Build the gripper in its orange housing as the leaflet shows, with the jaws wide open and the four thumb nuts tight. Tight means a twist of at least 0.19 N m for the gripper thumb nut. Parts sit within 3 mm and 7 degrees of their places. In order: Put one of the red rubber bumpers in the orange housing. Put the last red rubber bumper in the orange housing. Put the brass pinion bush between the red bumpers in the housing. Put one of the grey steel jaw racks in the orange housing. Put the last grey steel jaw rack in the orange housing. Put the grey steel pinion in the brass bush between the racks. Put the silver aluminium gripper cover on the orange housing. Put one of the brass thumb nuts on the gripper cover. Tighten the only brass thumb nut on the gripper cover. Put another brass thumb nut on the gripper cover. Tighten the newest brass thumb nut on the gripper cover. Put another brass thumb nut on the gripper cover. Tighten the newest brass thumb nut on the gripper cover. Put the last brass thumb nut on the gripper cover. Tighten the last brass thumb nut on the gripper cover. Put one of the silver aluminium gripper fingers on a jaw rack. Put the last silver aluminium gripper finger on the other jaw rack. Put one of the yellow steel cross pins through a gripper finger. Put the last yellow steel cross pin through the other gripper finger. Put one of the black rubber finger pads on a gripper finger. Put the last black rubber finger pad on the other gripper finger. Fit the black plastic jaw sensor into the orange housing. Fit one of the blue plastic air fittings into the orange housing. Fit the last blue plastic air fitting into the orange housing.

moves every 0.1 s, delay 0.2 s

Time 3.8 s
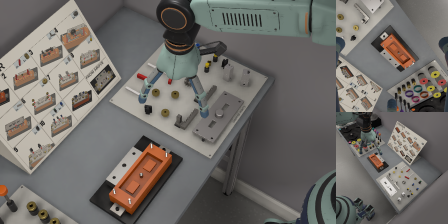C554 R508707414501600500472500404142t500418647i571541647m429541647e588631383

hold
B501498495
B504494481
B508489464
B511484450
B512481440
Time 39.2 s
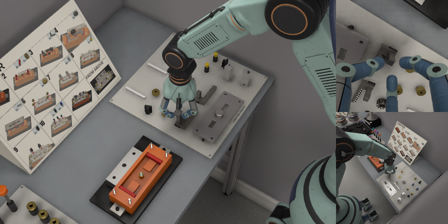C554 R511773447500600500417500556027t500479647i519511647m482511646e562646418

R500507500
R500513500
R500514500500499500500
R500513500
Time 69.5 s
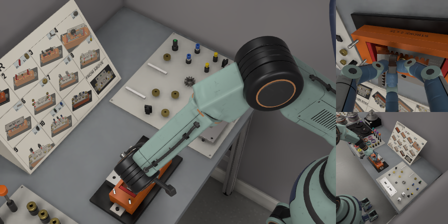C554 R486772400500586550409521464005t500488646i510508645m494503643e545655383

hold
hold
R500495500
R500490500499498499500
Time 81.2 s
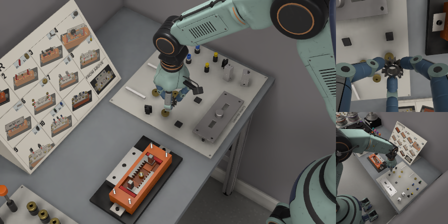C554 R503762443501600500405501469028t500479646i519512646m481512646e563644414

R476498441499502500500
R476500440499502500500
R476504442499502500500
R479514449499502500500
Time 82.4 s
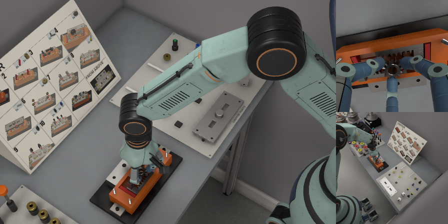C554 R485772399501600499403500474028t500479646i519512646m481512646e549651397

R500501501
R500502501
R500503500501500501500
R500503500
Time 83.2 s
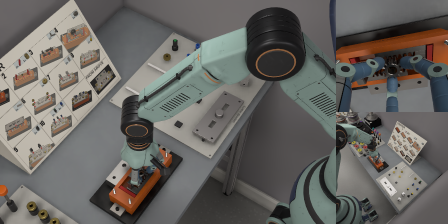C554 R485774399500600500403500474028t500479646i519511646m481512646e549652397

R500502500
R500500500
hold
hold
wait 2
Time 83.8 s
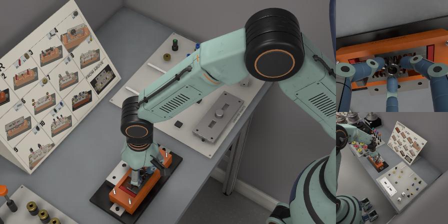C554 R485774399500600500403500474028t500479646i519511646m481512646e549652397

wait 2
R499501500499501500500
R499502501
R500500500500500500500
hold
Rt500506498i492495496m506494497
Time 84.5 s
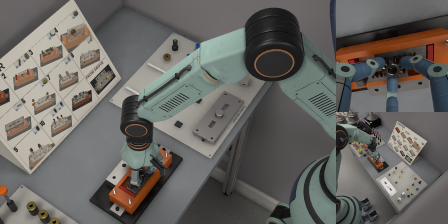C554 R485774399500600500403500475028t500479646i519511646m481512646e549652397

hold
hold
hold
R500498500501500500500
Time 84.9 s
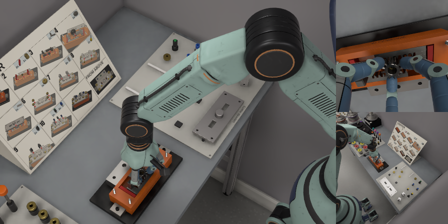C554 R485774399500600500403500475028t500479646i519511646m480511646e549652397

R500496500
hold
hold
hold
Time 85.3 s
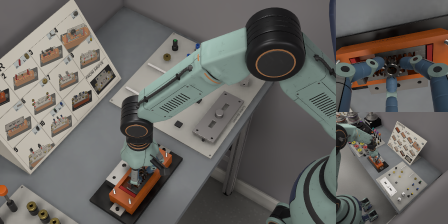C554 R485773399500600501403500475028t500478647i519511646m480511646e549651397

R499500500500499499500
R499500500501499499500
R499501500501499499500
R499502500
R500503500
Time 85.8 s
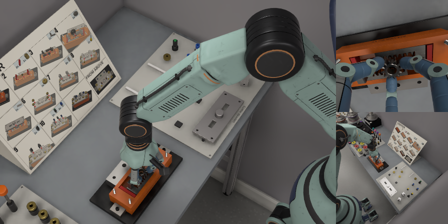C554 R485773399501600501404501474028t500478647i519511646m480511646e549652397

R500504500i494495497m507496497
R500503500
R500500500
hold
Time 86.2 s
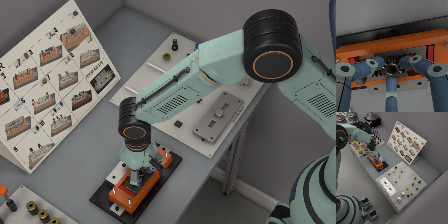C554 R485774399501600502404502473028t500478647i519511646m480511646e548653397

hold
hold
hold
hold
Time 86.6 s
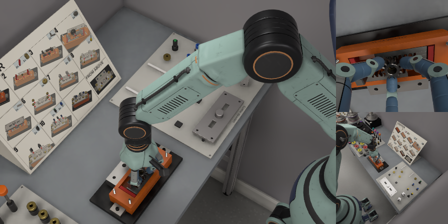C554 R485774399501600502404502473028t500478647i519511646m481511646e548653397

Rt500505498i495496498m505497498
Rt500502499i498499499m502499499
Rt500499500i501501500m499500500
Rt500497500i503502500m497501500
Rt500497500m497501500
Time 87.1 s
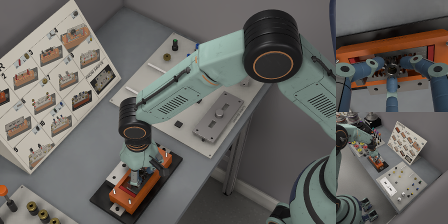C554 R485774399501600502404502473030t500478647i520511646m480512646e548653397

Rm498501500
hold
hold
R500493500
R501484501500502500500
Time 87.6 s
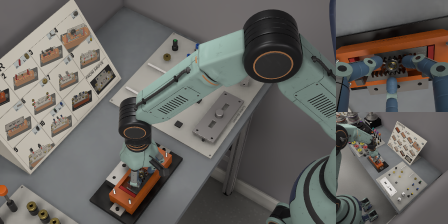C554 R485774399501600502404502473035t500475647i522513646m478513646e548652397

R508476508500505500500t500499500
R518474517499509500500
R529479528499513500500t500499500
R538487536499516500500
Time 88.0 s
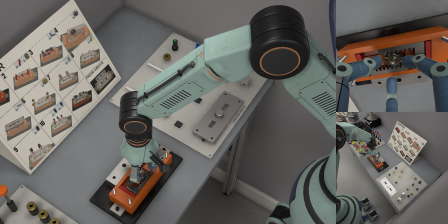C554 R487767401501600501402501478035t500474647i522513646m477513646e555647398

R542495541499517500500
R544500542499518500500
R544502542499518500500
R543502541499518500500
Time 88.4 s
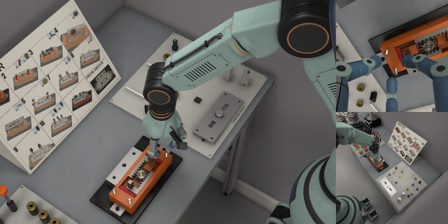C554 R504762417500600499400500502036t500474647i522513646m477513646e567639404

R543502542499518500500
R543503542499518499500
R543506541499517499500
R542511540499517499500
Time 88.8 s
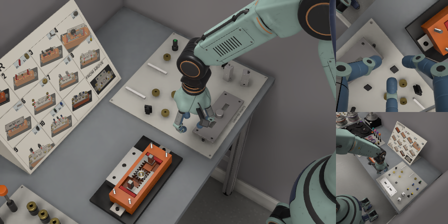C554 R523763435499600497404500529036t500474647i522513646m477513646e576636410

R535520533500515499500
R525528525500512499500
R514528514500508499500
R505521505
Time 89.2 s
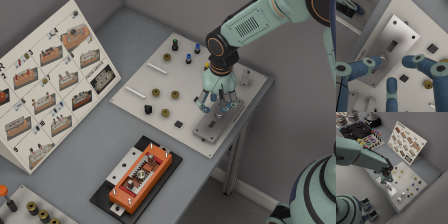C554 R538768449498600495413501549036t500474647i522513646m477513646e579637416

R501511501501501500500
R500503500
hold
hold
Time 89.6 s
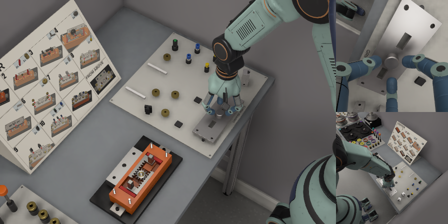C554 R541777453498600495417501556036t500474647i522513646m477513646e575641422

R500505500
R500510499
R500512499
R500510500
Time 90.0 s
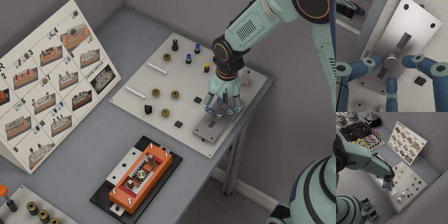C554 R542778453498600496417501556036t500474647i522513646m477513646e574642423

R500506500
hold
hold
hold
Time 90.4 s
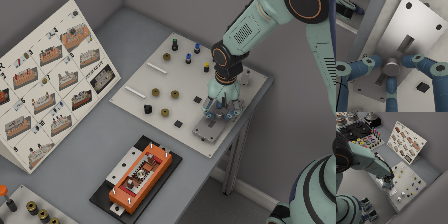C554 R542782453498600496417501556036t500474647i522513646m477513646e572643425

Rt500505500i497498500m504498500
hold
Rt500505500i497498500m504498500
Rt500505500i496498500m504498500
Rt500505500m504498500
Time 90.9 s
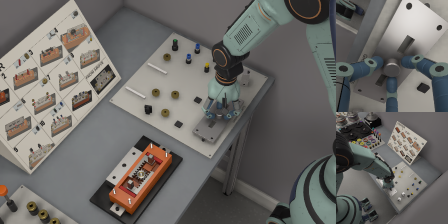C554 R542782453498600496417501556029t500478647i520511646m480511646e572643425

Rt500503500i496498500m504498500
Rt500499500m499500500
Rt500505498i496498498m505497498
Rt500513494i487493493m514492492
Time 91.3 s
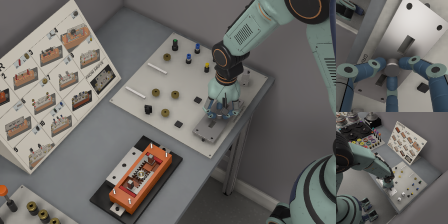C554 R542782452498600496417501556023t500481647i517510647m483510647e572643425

Rt500516493i484491491m518490490
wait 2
R500492500m516489491
R499482500
R497469497
R493458493t500514493i484489491m518488490
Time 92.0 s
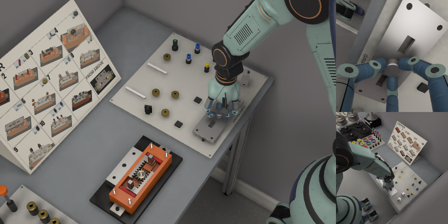C554 R541780453498600496417501556020t500483646i516510646m484510646e574641423

R483455483t500516492i482488489m520487488
R472459474501500499500t500518491i479487487m522486486
R463472466t500519490i478487486m523485485
R458485460
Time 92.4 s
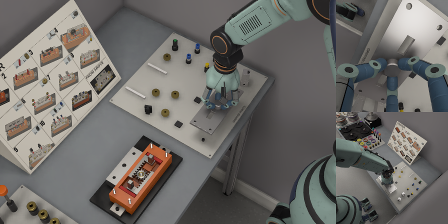C554 R536762447498600496417501556020t500483646i516509646m484510646e581634411

R455495457500500499500
R454499457
R454500456500500500500
R454500456
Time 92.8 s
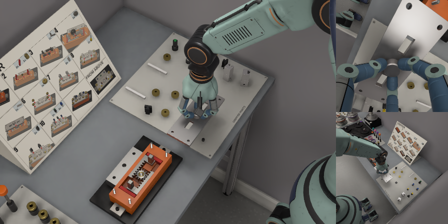C554 R518757430501600498417502556020t500483646i516509646m484510646e575635406

R455500456500500501500
R455501457
R458503460500500500500
R463506466500500500500
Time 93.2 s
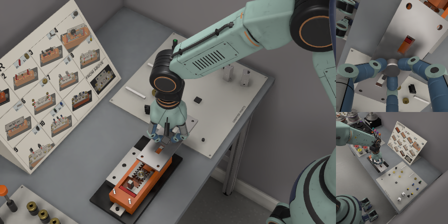C554 R501757414501600499417501556020t500483646i516509646m484510646e567639402

R476511478
R489514489
R497509497
hold
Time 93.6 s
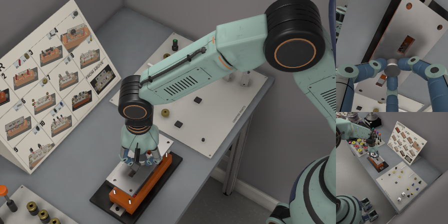C554 R485760399501600500417501556020t500483646i516509646m485510646e554647397

hold
R500500500
hold
hold
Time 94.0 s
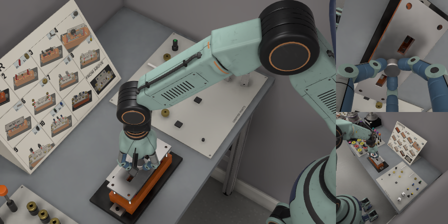C554 R485762399501600500417501556020t500483646i516509646m484510646e554647397

R501503500
R501506500501501500500
hold
hold
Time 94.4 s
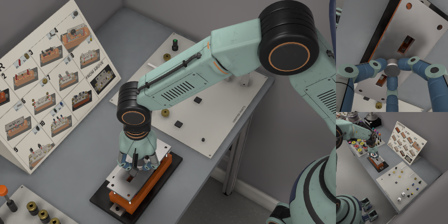C554 R485763399501600500417501556020t500483646i516509646m484510646e553648397

Rm522484485
hold
hold
hold
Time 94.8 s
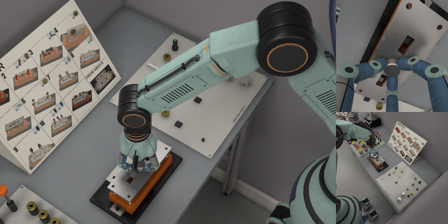C554 R485764399501600500417500556020t500483646i515509646m484509646e553648397

R500500500
R500502500
R500504500
R501504500
R500504500
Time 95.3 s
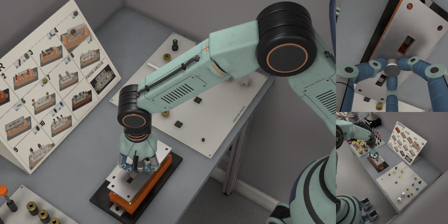C554 R485765399501600500417500556020t500483646i515509646m484509646e553648397

R500504500
R500504500
R500504500
R500504500
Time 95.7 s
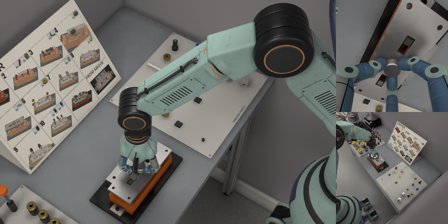C554 R485767399501600500417500556020t500483646i515509646m484509646e552649397

R500505500
R500505500
R500504500
R500504500
